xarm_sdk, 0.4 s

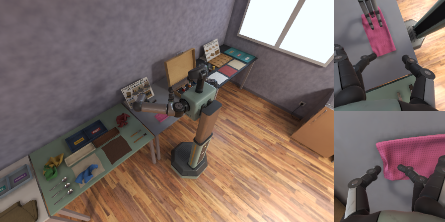R 490 -82 46, 0 0 -100, -1 100 0, 38, tips 0 -29 145, 23 102 129, 0 27 147, -23 100 131. L 487 185 224, -21 -46 -86, -91 40 0, 59, tips 0 39 145, 23 -101 131, 0 -38 147, -23 -101 131. Base. Camera -516 891 1618, 49 -43 -76, -67 -74 -1
right.set_servo_cartesian([489.6, -82.0, 46.5, 179.8, -0.1, -179.5])
right.set_gripper_position(255)
right.move_thumb(0.0, -28.6, 144.9)
right.move_index(23.0, 102.4, 129.2)
right.move_middle(0.0, 27.0, 146.9)
right.move_ring(-23.0, 100.4, 131.2)
left.set_servo_cartesian([487.0, 185.3, 223.9, 179.8, -30.2, -113.7])
left.set_gripper_position(400)
left.move_thumb(0.0, 39.4, 144.9)
left.move_index(23.0, -100.6, 131.0)
left.move_middle(0.0, -37.6, 146.7)
left.move_ring(-23.0, -100.8, 130.8)
base.move(0.0, 0.0, 0.0)

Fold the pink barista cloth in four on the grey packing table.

right.set_servo_cartesian([488.0, -94.2, 76.3, 178.0, 2.5, -170.8])
right.set_gripper_position(312)
right.move_thumb(0.0, -34.8, 144.9)
right.move_index(23.0, 102.7, 128.9)
right.move_middle(0.0, 32.4, 146.9)
right.move_ring(-23.0, 102.9, 128.7)
left.set_servo_cartesian([478.9, 146.0, 200.9, 179.8, -29.8, -113.3])
left.set_gripper_position(387)
left.move_thumb(0.0, 39.1, 144.9)
left.move_index(23.0, -103.5, 128.1)
left.move_middle(0.0, -36.6, 146.7)
left.move_ring(-23.0, -102.7, 129.0)
